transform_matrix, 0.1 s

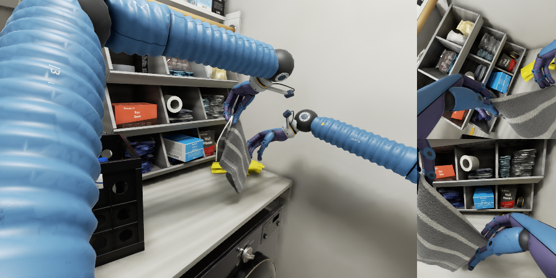R 817 -2 177, -41 58 -70, 85 52 -6, 58, tips 15 5 143, 23 78 142, 6 79 142, -11 78 138. L 764 96 319, 11 34 -93, -89 -39 -25, 2, tips 16 -31 144, 25 -47 143, 7 -49 144, -10 -42 138. Camera 26 175 432, 97 1 -24, 2 -100 5
right matrix: -0.331 0.851 -0.407 0.817 0.623 0.522 0.582 -0.002 0.708 -0.061 -0.703 0.177; gripper: 0.058; thumb: 0.015 0.005 0.143; index: 0.023 0.078 0.142; middle: 0.006 0.079 0.142; ring: -0.011 0.078 0.138
left matrix: 0.451 -0.885 0.112 0.764 -0.854 -0.392 0.344 0.096 -0.260 -0.251 -0.932 0.319; gripper: 0.002; thumb: 0.016 -0.031 0.144; index: 0.025 -0.047 0.143; middle: 0.007 -0.049 0.144; ring: -0.010 -0.042 0.138

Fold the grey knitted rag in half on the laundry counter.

right matrix: -0.332 0.851 -0.407 0.819 0.623 0.522 0.582 -0.005 0.708 -0.061 -0.704 0.180; index: 0.023 0.079 0.143
left matrix: 0.452 -0.885 0.110 0.764 -0.853 -0.392 0.345 0.096 -0.262 -0.250 -0.932 0.319; gripper: 0.000; thumb: 0.018 -0.072 0.136; index: 0.017 -0.024 0.130; middle: 0.005 -0.035 0.136
